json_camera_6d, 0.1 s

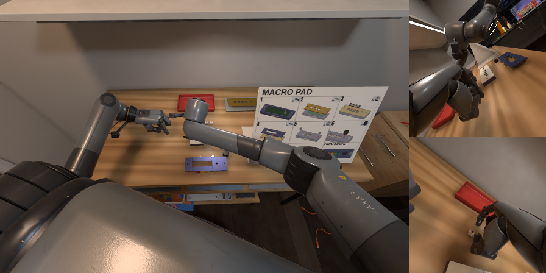R -35 -72 739, 0 54 84, 8 -84 53, 9, tips 17 28 108, 26 64 109, 6 44 75, -13 41 66. L -165 -24 674, 40 47 78, -91 31 28, 0, tips 23 -44 81, 23 -47 124, 6 -44 75, -13 -41 67. Head 22 56. Camera 596, 0 -56 -83
{"right": {"position": [-0.035, -0.072, 0.739], "rotation": [-0.997, -0.067, 0.043, 0.080, -0.842, 0.534], "gripper": 0.009, "thumb": [0.017, 0.028, 0.108], "index": [0.026, 0.064, 0.109], "middle": [0.006, 0.044, 0.075], "ring": [-0.013, 0.041, 0.066]}, "left": {"position": [-0.165, -0.024, 0.674], "rotation": [0.108, 0.825, -0.555, -0.908, 0.309, 0.282], "gripper": 0.000, "thumb": [0.023, -0.044, 0.081], "index": [0.023, -0.047, 0.124], "middle": [0.006, -0.044, 0.075], "ring": [-0.013, -0.041, 0.067]}, "head": [0.382, 0.978]}

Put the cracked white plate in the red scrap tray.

{"right": {"position": [-0.021, -0.070, 0.704], "rotation": [-0.997, -0.059, 0.039, 0.071, -0.838, 0.542], "gripper": 0.009, "thumb": [0.017, 0.028, 0.108], "index": [0.026, 0.065, 0.109], "middle": [0.006, 0.044, 0.075], "ring": [-0.013, 0.040, 0.066]}, "left": {"position": [-0.165, -0.024, 0.673], "rotation": [0.108, 0.825, -0.555, -0.909, 0.308, 0.282], "gripper": 0.000, "thumb": [0.023, -0.044, 0.081], "index": [0.023, -0.046, 0.124], "middle": [0.006, -0.044, 0.075], "ring": [-0.013, -0.041, 0.067]}, "head": [0.382, 0.978]}
